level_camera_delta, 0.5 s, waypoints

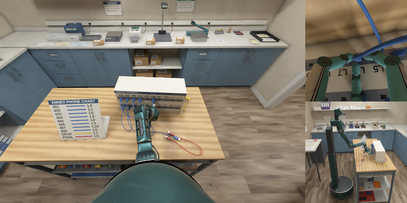R 5 732 532, 8 65 76, -74 -47 48, 22, tips 0 -16 153, 22 13 152, -14 8 152. Base. Head 0 50. Camera 807, 0 77 64, 100 0 0

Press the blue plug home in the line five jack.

R510475480499501500499t500500501i501500500m500500500 B500500500
